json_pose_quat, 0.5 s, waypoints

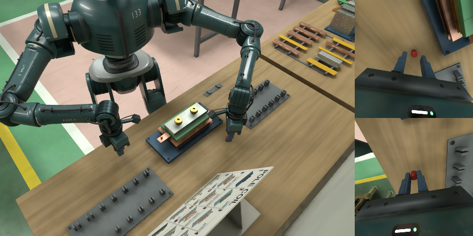R 419 -130 55, 0 0 -100, 94 33 0, 17. L 496 282 44, -1 -1 -100, -91 42 0, 36. Base. Camera 968 -132 868, -58 24 -78, 37 93 1
{"right": {"position": [0.419, -0.130, 0.055], "rotation": [0.002, 0.578, 0.816, 0.000], "gripper": 0.017}, "left": {"position": [0.496, 0.282, 0.044], "rotation": [0.004, 0.537, -0.844, 0.001], "gripper": 0.036}, "base": [0.000, 0.000, 0.000]}

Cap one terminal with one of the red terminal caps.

{"right": {"position": [0.432, -0.016, 0.108], "rotation": [0.002, 0.577, 0.816, -0.001], "gripper": 0.010}, "left": {"position": [0.496, 0.283, 0.044]}}
